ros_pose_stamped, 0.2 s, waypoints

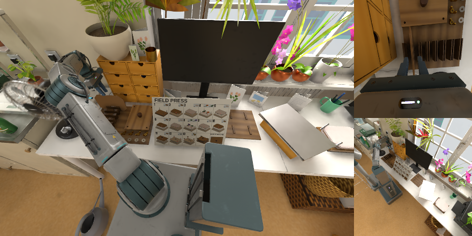R 499 -491 184, -24 -2 -97, -11 99 0, 24. Base. Head -80 53. Camera -64 77 775, 10 -60 -79, -99 -17 0
pose: {position: {x: 0.4994, y: -0.4912, z: 0.1844}, orientation: {x: 0.053, y: -0.991, z: 0.005, w: 0.122}}
gripper: {position: 0.0240}
base: {forward: 0.0000, left: 0.0000, turn_left: 0.000}
head: {pan: -1.400, tilt: 0.919}

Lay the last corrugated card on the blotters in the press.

pose: {position: {x: 0.4997, y: -0.4984, z: 0.1672}, orientation: {x: 0.052, y: -0.991, z: 0.005, w: 0.123}}
base: {forward: 0.0000, left: 0.0000, turn_left: 0.001}
